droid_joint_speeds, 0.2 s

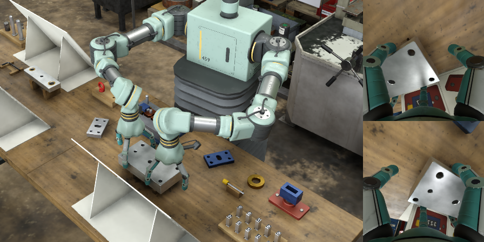R joints 91 17 -91 81 -124 108 129, 552 -53 51, 0 0 -100, 15 99 0, 124, tips 0 -64 147, 62 35 147, -65 37 146. L joints 83 23 -77 78 -141 123 92, 579 128 50, -1 1 -100, 15 99 1, 123, tips 0 63 147, 60 -34 146, -66 -38 146. Torso joints 323. Camera 1532 830 1243, -64 -44 -63, -57 82 1

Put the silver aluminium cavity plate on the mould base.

[0.00, 0.00, 0.00, 0.00, 0.00, 0.00, 0.00, 0.15, 0.000, 0.025, 0.001, 0.000, 0.000, 0.000, 0.000, 0.000, 0.000, 0.00, 0.00, 0.00, 0.00, 0.00, 0.00, 0.00, 0.16, 0.000, -0.021, 0.004, 0.000, 0.000, 0.000, 0.000, 0.000, 0.000, 0.000]
